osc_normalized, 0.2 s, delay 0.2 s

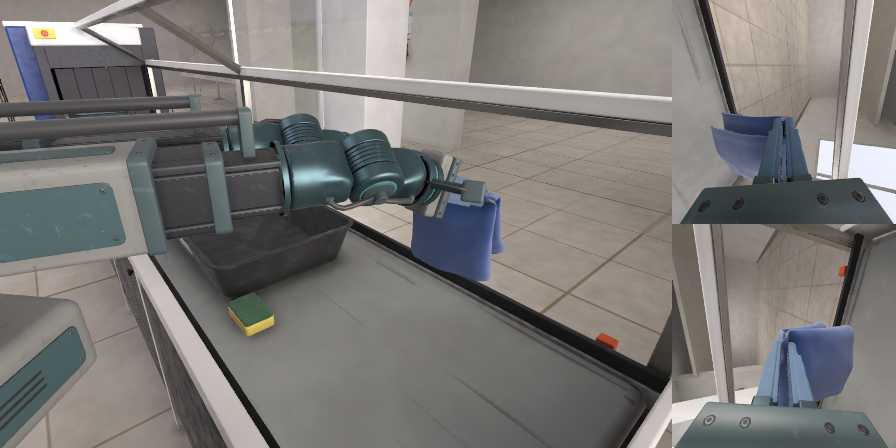R 427 -749 322, 66 -67 -35, -25 25 -94, 9. L 525 -653 324, 66 -67 -35, 24 -24 94, 4. Camera -139 -611 529, 90 13 -42, 13 -99 -1

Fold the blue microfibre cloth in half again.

[-0.001, 0.000, -0.006, -0.004, -0.005, -0.001, 0.82, -0.001, 0.000, -0.005, 0.000, 0.000, 0.000, 0.89]
